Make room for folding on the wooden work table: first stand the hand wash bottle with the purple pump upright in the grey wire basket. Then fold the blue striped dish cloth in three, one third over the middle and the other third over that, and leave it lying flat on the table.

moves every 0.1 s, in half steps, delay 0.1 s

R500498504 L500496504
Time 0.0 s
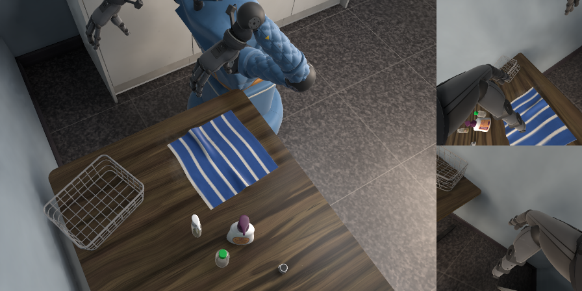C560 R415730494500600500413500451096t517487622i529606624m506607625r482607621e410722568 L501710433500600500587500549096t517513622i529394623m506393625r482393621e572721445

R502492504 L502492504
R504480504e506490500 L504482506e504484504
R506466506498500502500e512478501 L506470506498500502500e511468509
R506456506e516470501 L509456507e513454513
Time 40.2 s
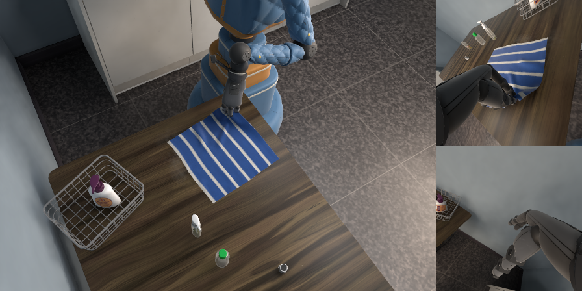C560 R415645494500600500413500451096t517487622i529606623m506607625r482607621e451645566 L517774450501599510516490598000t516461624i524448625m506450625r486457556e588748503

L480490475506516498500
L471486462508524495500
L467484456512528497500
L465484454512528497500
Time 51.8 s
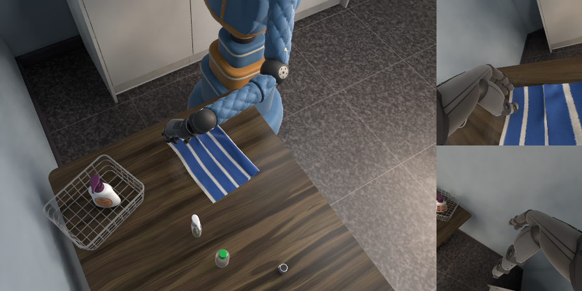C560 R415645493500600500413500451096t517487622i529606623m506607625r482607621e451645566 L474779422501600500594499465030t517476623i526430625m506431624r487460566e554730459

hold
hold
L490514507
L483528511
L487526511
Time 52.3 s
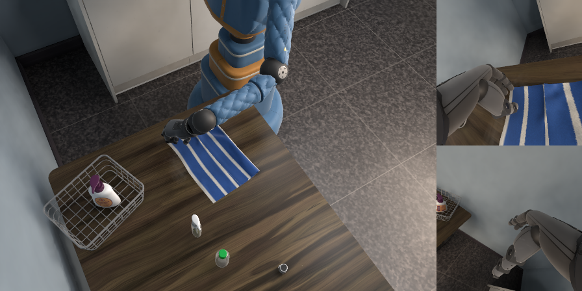C560 R415645493500600500413500451096t517487622i529606623m506607625r482607621e451645566 L472781422501600500594499465030t517476623i526430625m506431624r487460566e551731459

L494516504
L500514502
L502512502
L500506504
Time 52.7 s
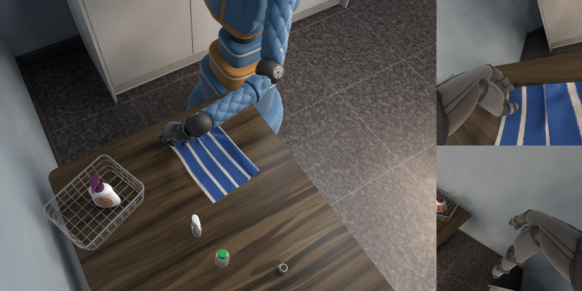C560 R415645494500600500413500451096t517487622i529606623m506607625r482607621e451645566 L471786423500600500594500465029t517476623i526430625m506431624r487460566e550731460

hold
hold
Lm500499501
L504504502t500498501i500501501m500502501
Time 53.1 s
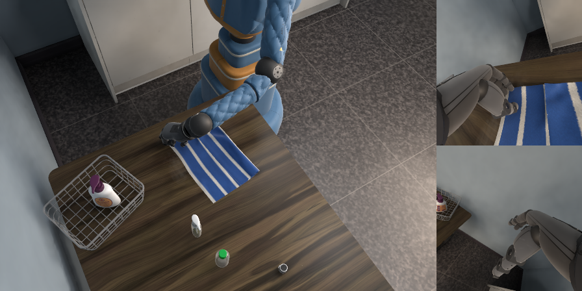C560 R415645494500600500413500451096t517487622i529606623m506607625r482607621e451645566 L470786423500600500594500465028t517476623i525432624m506432624r487460566e550731460

L506504502t500496500i500503500m500504500
L510506499t500495500i500504500m500505500
L512506499t500495500i500505500m500505500
L514506499t500496500m500505500
L514506499t500496500i500505500m500505500
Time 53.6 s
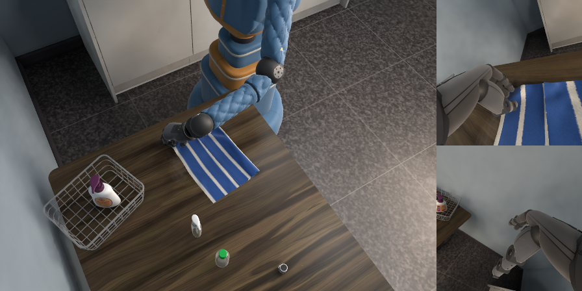C560 R415645494500600500413500451096t517487622i529606623m506607625r482607621e451645566 L471786422500600500594500465018t517471624i525435625m506437625r487460566e551731460

L514506499t500496500i500505500m500505500
Lt500496500i499505500m500505500
Lt500496500i500505500m500505500
Lt500496500i499505500m500505500
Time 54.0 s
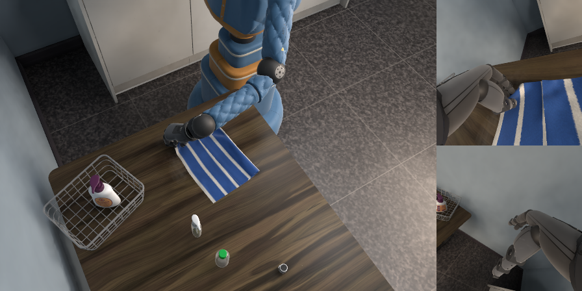C560 R415645494500600500413500451096t517487622i529606623m506607625r482607621e451645566 L472786422500600500594500465008t517466624i525440625m506444625r487460566e551731460

Lt500496500i499506500m500505500
Lt500495500i499506500m500505500
Lt500495500i499506500m500505500
Lt500495500i499506499m500505500
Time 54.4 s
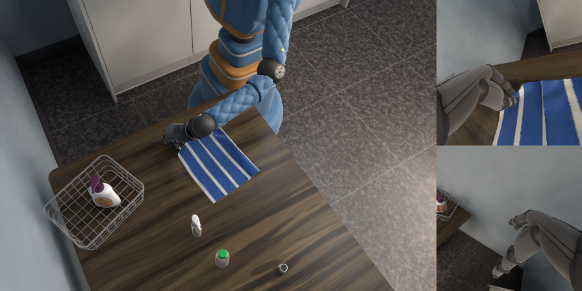C560 R415645494500600500413500451096t517487622i529606623m506607625r482607621e451645566 L472785422500600500594500465000t517463624i524446625m506449625r487460566e551731460

Lt500493499i500501499
Lt500493498i500505498m500503498
Lt501485495i499509497m500507496r500500498
Lt502479492i499513496m500510495r500500497
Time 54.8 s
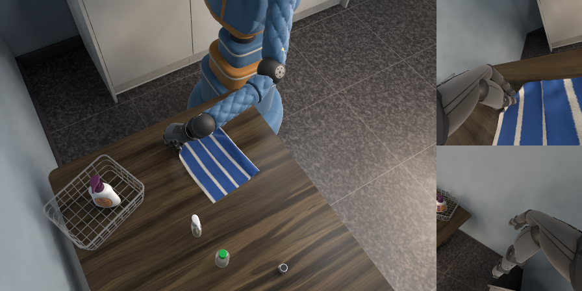C560 R415645494500600500413500451096t517487622i529606623m506607625r482607621e451645566 L473786422500600499594500465000t517462624i524448625m506450625r487460566e551731460

Lt502477491i499513495m500511494
Li499513495r500500497
L504504504r500500497
L504500504
L504492504r500500497
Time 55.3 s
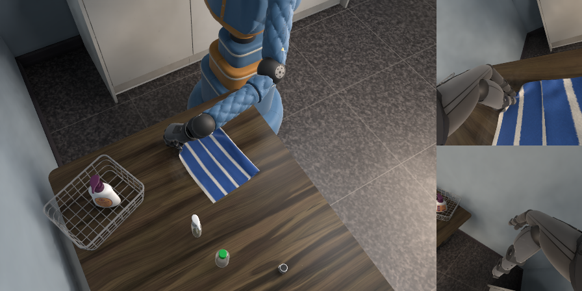C560 R415645494500600500413500451096t517487622i529606623m506607625r482607621e451645566 L473786422500600499594500465000t517462624i524449625m506451625r487460562e551731460

L504484504
L504476502500498502500r500499497
L508472503502494504500
L516470505502490506500r500499498
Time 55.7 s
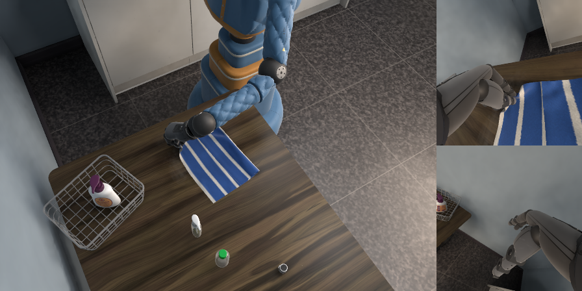C560 R415645493499600500413500451096t517487622i529606623m506607625r482607621e451645566 L473783422500600500594500466000t517462624i524449625m506451625r487459559e553731460

L522466505503486510500r500499499
L524464504503484512500r500499499
L524468506503484512500r500499499
L518476505503488508500
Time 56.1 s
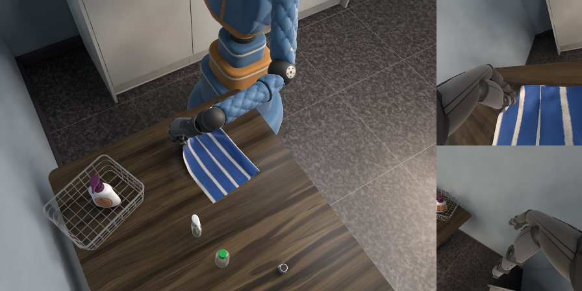C560 R415645493500600500413500451096t517487622i529606623m506607625r482607621e451645566 L477777422494600501597507475000t517462624i524449625m506451625r487458557e562732461

hold
L500494502
hold
hold
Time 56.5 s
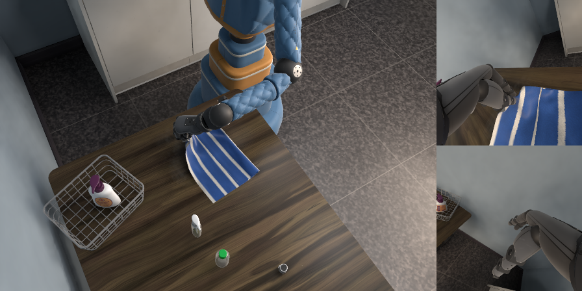C560 R415645493500600500413500451096t517487622i529606623m506607625r482607621e451645566 L479774423490599502598510480000t517462624i524449625m506451625r486457556e566733462

L502498504500500502500
hold
L508496505500496502500
L525492510500486504500
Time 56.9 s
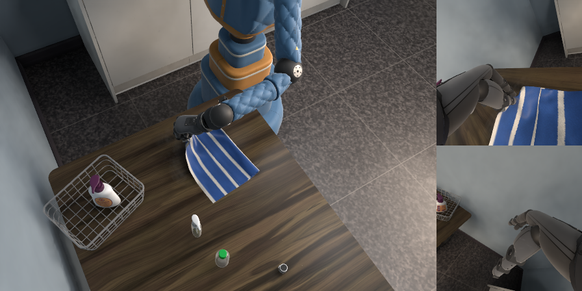C560 R415645493500600500413500451096t517487622i529606623m506607625r482607621e451645566 L479774423489599502597511481000t517462624i524449625m506451625r486457556e567733463

L541488515499476508500
L551484519499470512500
L555484520501466512500e568522558
L557488520501466512500e561524566
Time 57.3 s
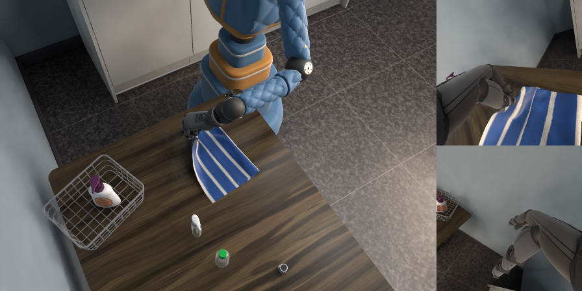C560 R415645493500600500413500451096t517487622i529606623m506607625r482607621e451645566 L487772425483599500599517496000t517462624i524449625m506451625r486457556e578736469

L558494522499466512500
L556502524499466512500
L554508528499466510500m500510495
L554512530497464510500
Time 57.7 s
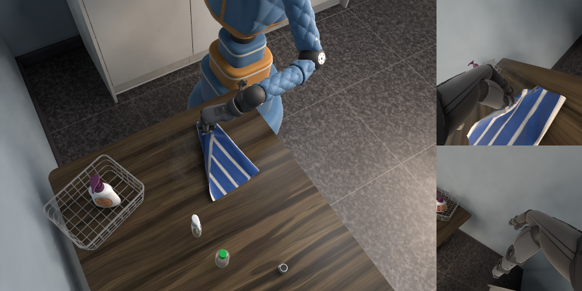C560 R415645494500600500413500451096t517487622i529606623m506607625r482607621e451645566 L499771429475597494594526522000t517462624i524449625m506451625r486457556e591741485

L552516531495464510500
L546516529497466508500
L540514529496468506500t503476491
L532510530496466504500e490510593
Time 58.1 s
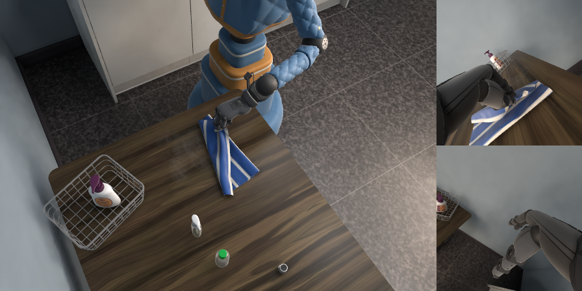C560 R415645494500600500413500451096t517487622i529606623m506607625r482607621e451645566 L510775435470594484583533545000t517462624i524449625m506452625r486457556e597745508

L526506528496466504500e487506581
L520502525498472502500e488502565
L513502517498480502500e491500543
Le493500518
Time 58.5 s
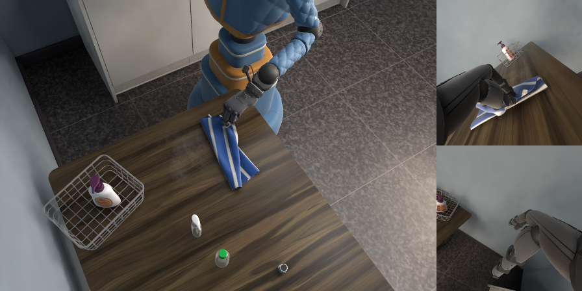C560 R415645494500600500413500451096t517487622i529606623m506607625r482607621e451645566 L516777440472593475569537563000t517462625i524449625m506452625r486457556e595746526

L502498504
hold
hold
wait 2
L480484497500500498500e494506476
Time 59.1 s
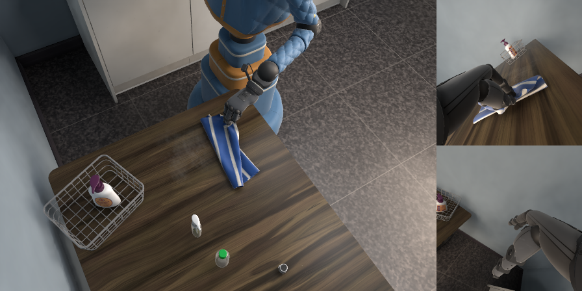C560 R415645494500600500413500451096t517487622i529606623m506607625r482607621e451645566 L517777441473593474566538565000t517462625i524449625m506452625r486457556e595745528

L457470491502500498500e489512453
L443470484e478516437
L438478478502498498500e471516430
L438490470502496498500e467514424
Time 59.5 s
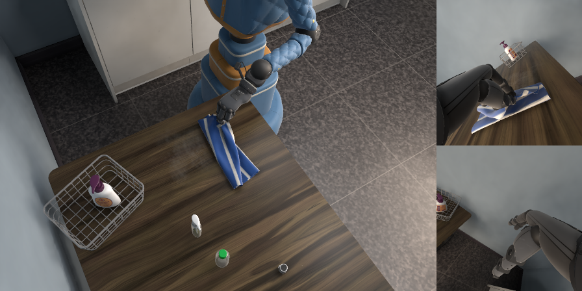C560 R415646494500600500413500451096t517487622i529606623m506607625r482607621e451645566 L509773439474593474566537565000t517462625i524449625m506452625r486457556e593747520

L440498466502496498500e455514433
L446502470i499513495e447514453
L456502479500496500500e452512475
L484506503496492504500e481508511
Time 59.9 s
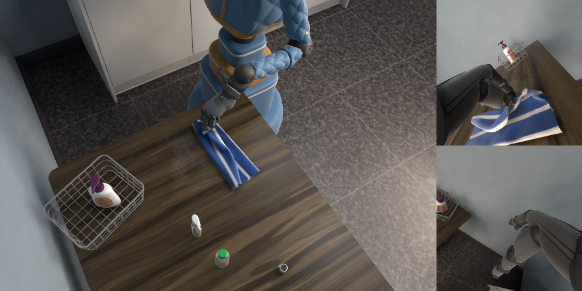C560 R415645493500600500413500451096t517487622i529606623m506607625r482607621e451645566 L495773431476594475565534568000t517462625i524449625m506452625r486457556e581751506

L510508525491486509500e507504546
L523512539489482509500e515500569
L523516541489482509500e505498578
L520520535488484507500e497498574
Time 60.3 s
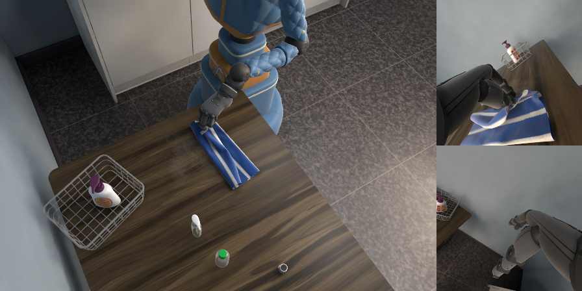C560 R415645494500600500413500451096t517487622i529606623m506607625r482607621e451645566 L496775435475591468557541572000t517462625i524449625m506452625r486457556e583751515

L516522529490484507500e492498565
L514522525492484505500e488498557
L513520521494486504500e485496549
L509512513496492502500e490498531
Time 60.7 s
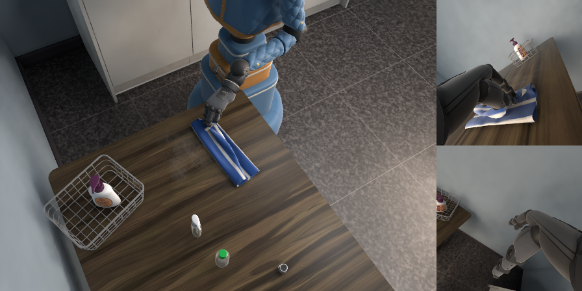C560 R415645494500600500413500451096t517487622i529606623m506607625r482607621e451645566 L500780441475587458544549575000t517462625i524449625m506452625r486457556e581750532

hold
hold
L500496502
hold
hold
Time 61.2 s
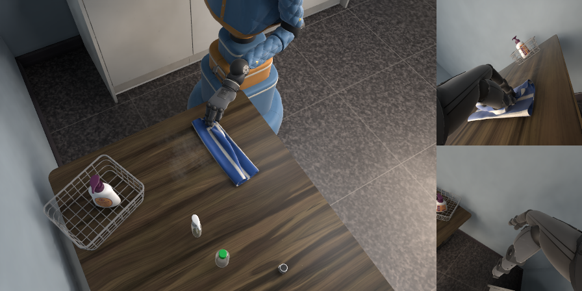C560 R415645493500600500413500451096t517487622i529606623m506607625r482607621e451645566 L500782442475587457542550576000t517462625i524449625m506452625r486457556e581750533

Lt502486494i500504498m500501497r500501502
Lt500505498i501488501m500485500r500501505
Lt500518499i502479500m500478500r500503507
Lt500521500i502477500m500480500r500502507
Lt500516500i502484499m500484500r500500506
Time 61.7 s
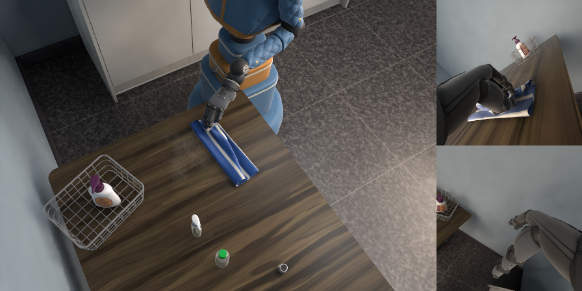C560 R415645494500600500413500451096t517487622i529606623m506607625r482607621e451645566 L500782442475587457542550576019t517471623i525436626m506436624r487460562e581750533

Lm500492500r500500504
hold
hold
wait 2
L502494498508500495500e516502465
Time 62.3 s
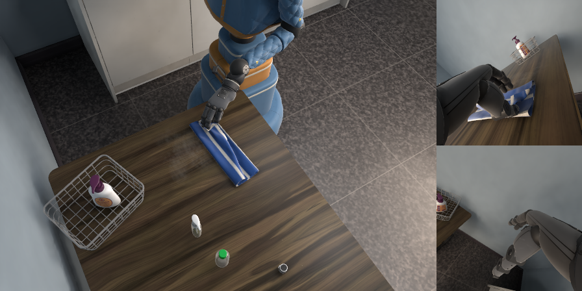C560 R415645494500600500413500451096t517487622i529606623m506607625r482607621e451645566 L500781442475587457542550576041t517482623i526425625m506425624r487460567e581750533

L502492494517502491500e531502426
L499492492525502486500e533498398
L499492490531502482500e519496393
L501490490533502480500e498496404
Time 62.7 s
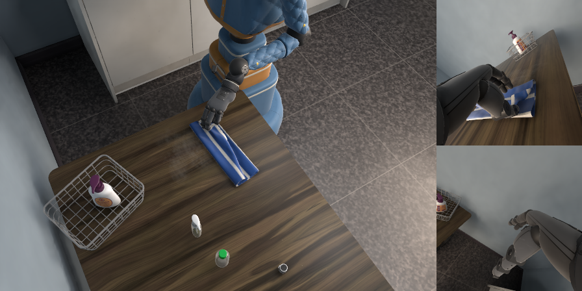C560 R415645493500600500413500451096t517487622i529606623m506607625r482607621e451645566 L501781441482594470546535581041t517482623i526425625m506425624r487460567e587750514

L501490492533502482500e483498419
L501488490531502482500
L499490490531502480500
L499492490533502480500
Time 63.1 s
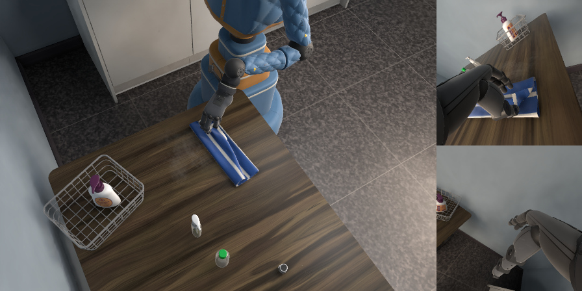C560 R415646494500600500413500451096t517487622i529606623m506607625r482607621e451645566 L501780439496600494551508586041t517482623i526425625m506425624r487460567e582749498

L501494492531502482500
L502496494527502484500
L502500496523500488500
L502510506512500493500
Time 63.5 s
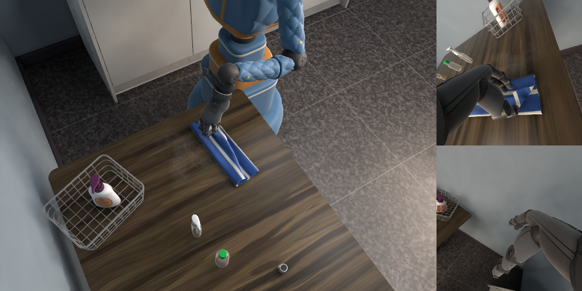C560 R415645493500600500413500451096t517487622i529606623m506607625r482607621e451645566 L502779438508599514551484584041t517482623i526425625m506425624r487460567e576748490

L503516518
L504512528500500500500
L506502534
L507498538
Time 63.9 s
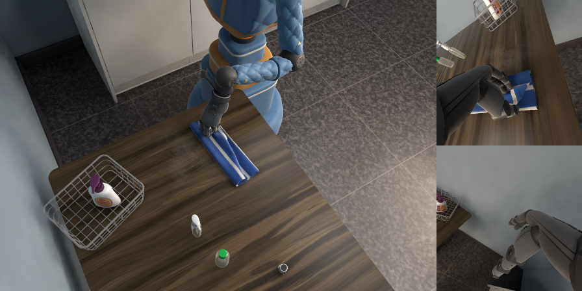C560 R415645494500600500413500451096t517487622i529606623m506607625r482607621e451645566 L502782441511597519551478583041t517482623i526425625m506425624r487460567e575749490

L505498538
L505496538
L507496538
L507496538
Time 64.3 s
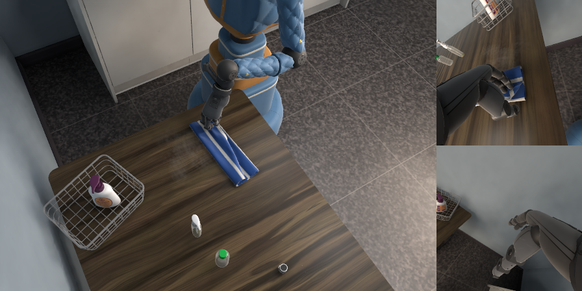C560 R415645494500600500413500451096t517487622i529606623m506607625r482607621e451645566 L503782448511598519551478583041t517482623i526425625m506425624r487460567e578750495

L504494536
L504478532
L506462524
L512454497498504500500
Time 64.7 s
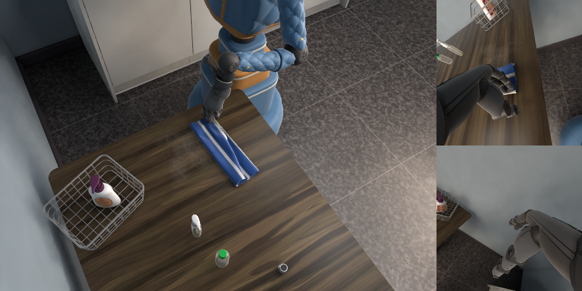C560 R415645494500600500413500451096t517487622i529606623m506607625r482607621e451645566 L504779456511598519551478583041t517482623i526425625m506425624r487460567e580750499

L520454467496510502500
L530462436494514504500
L536472413492518507500
L538478405490518507500
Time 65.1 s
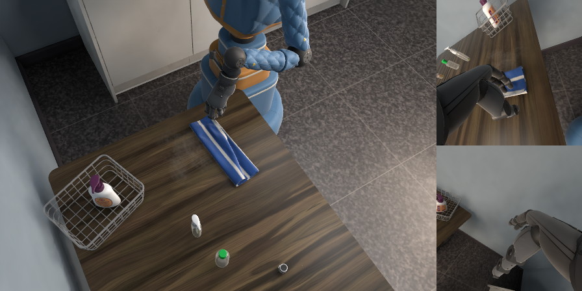C560 R415645494500600500413500451096t517487622i529606623m506607625r482607621e451645566 L508772449510598515556481581041t517482623i526425625m506425624r487460567e583748494

L538482403490518507500
L538490403492518507500
L536496401492518507500
L536502401492516507500
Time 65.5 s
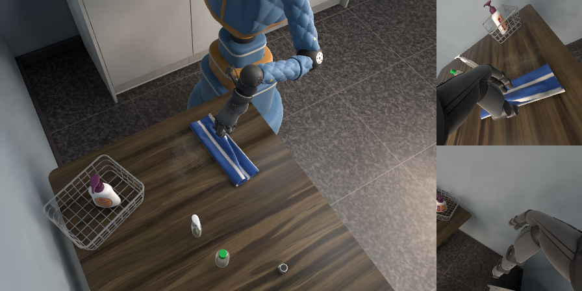C560 R415645494500600500413500451096t517487622i529606623m506607625r482607621e451645566 L516769427507599509568489572041t517482623i526425625m506425624r487460567e589741484

L536504401492516507500
L536504403494516506500
L536502405494516506500
L531502420494514506500
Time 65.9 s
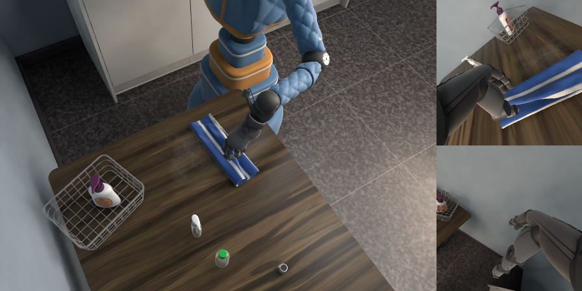C560 R415645493500600500413500451096t517487622i529606623m506607625r482607621e451645566 L524770404503600504577495563041t517482623i526425625m506425624r487460567e591734474

L522500440494510504500
L512498469
L504496494498502500500
hold
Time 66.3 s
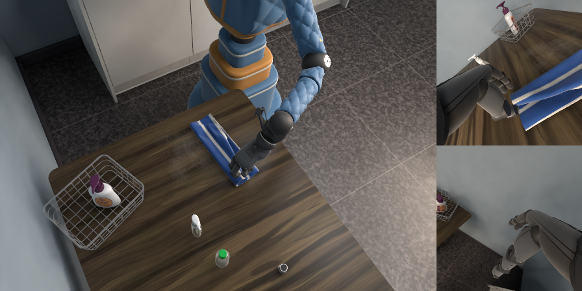C560 R415645493499600500413500451096t517487622i529606623m506607625r482607621e451645566 L528771391500600501582499557041t517482623i526425625m506425624r487460567e589730467

hold
L500520500498494500500t500497501i500503500m500502501
L498542498498490500500t500495501i500505500m500504501
L496544498500490500500m500505500
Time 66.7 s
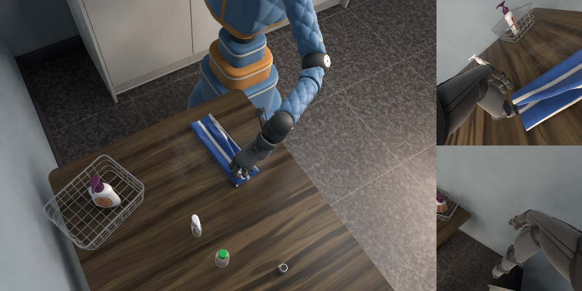C560 R415645494500600500413500451096t517487622i529606623m506607625r482607621e451645566 L528775390500600500581500559039t517481624i526426625m506426625r487460567e588732468

L498534500500492500500t500495499m500503499r500500499
L500528502t500498500
L500524504
L500512502t500501500
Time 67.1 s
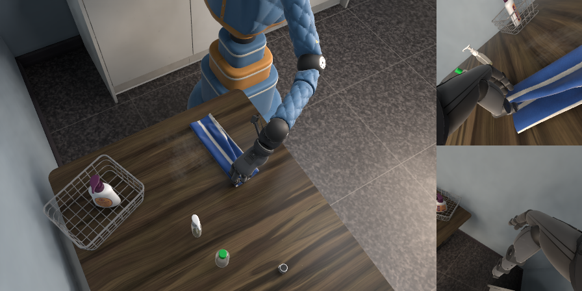C560 R415645493500600500413500451096t517487622i529606623m506607625r482607621e451645566 L528782390500600501578499563030t517476623i526430625m506430624r487460567e586733469

L500500502
hold
hold
L502496504t500497500i500503500m500502501
L504496506t500495500i499506500m500504501
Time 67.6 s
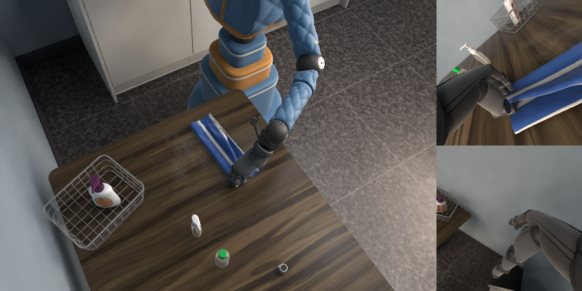C560 R415645493500600500413500451096t517487622i529606623m506607625r482607621e451645566 L528784390500600500578499562031t517477623i526430625m506430624r487460566e585734470

L504496506m500504500
L504496506t500496500i499506500m500506500
L504496506t500497500i499506500m500506500
L504496506t500497500i499506500m500505500
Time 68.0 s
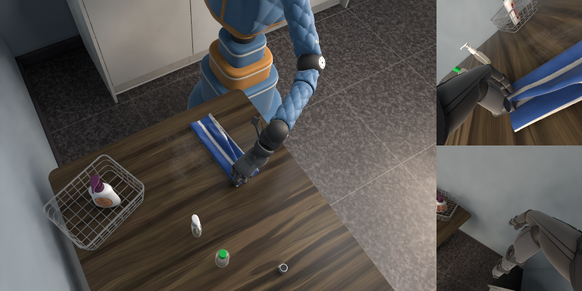C560 R415645493500600500413500451096t517487622i529606623m506607625r482607621e451645566 L528784390500600500578500563021t517472623i525436625m506434625r487460566e586734470

Lt500496500i499506500m500506500
L502498504t500496500i499506500m500506500
Lt500496500i499507500m500506500
Lt500496500i499507499m500506499
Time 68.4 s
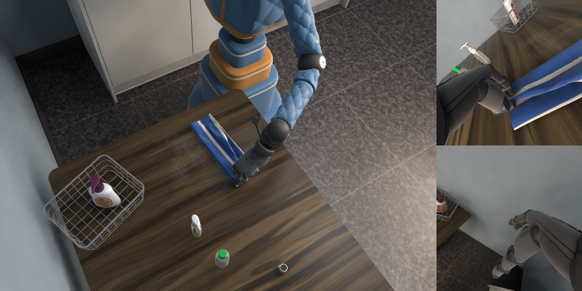C560 R415645493500600500413500451096t517487622i529606623m506607625r482607621e451645566 L529784391500600500578500563009t517468623i524443625m506441625r487460566e587734471

Lt500496500i499507499m500506500
Lt500496500m500505500
Lt500495500i500503499m500505500
Lt500494500m500505500
